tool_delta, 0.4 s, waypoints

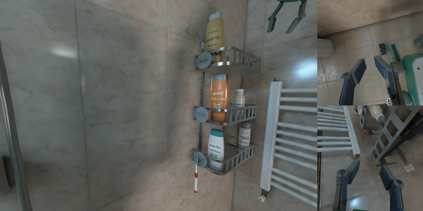R 445 -234 447, 23 75 63, -58 -41 70, 44. L -323 970 -107, -19 93 31, 85 0 52, 20. Base. Head -31 6. Camera 1544, 0 11 99, 100 0 0

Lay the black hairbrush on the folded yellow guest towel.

R502495493499500500500 L498499499500501500500 B524493500
